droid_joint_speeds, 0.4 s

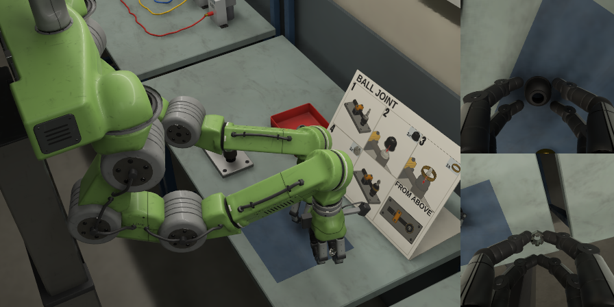R joints 20 -36 92 58 117 151 -158, 416 -321 159, 0 0 -100, -26 -97 0, 11, tips 19 -13 146, 18 14 146, -18 5 145, -18 -5 145. L joints -35 18 46 24 34 -107 94, 510 -104 21, 0 0 -100, -90 -43 0, 38, tips 18 27 147, 18 -26 147, -18 -27 147, -18 27 147. Torso joints 795. Base. Camera -70 -1061 1260, 27 69 -67, 90 -43 -8

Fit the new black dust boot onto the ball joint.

[0.00, 0.00, 0.00, 0.00, 0.00, 0.00, 0.00, 1.00, 0.000, 0.000, 0.000, 0.000, 0.000, 0.000, 0.000, 0.000, 0.000, 0.000, 0.000, 0.000, 0.00, 0.02, -0.03, -0.01, -0.02, 0.03, -0.02, 0.70, 0.000, -0.004, -0.001, 0.000, 0.003, -0.001, 0.000, 0.002, -0.002, 0.000, -0.003, -0.001, 0.000, 0.000, 0.000, 0.000]
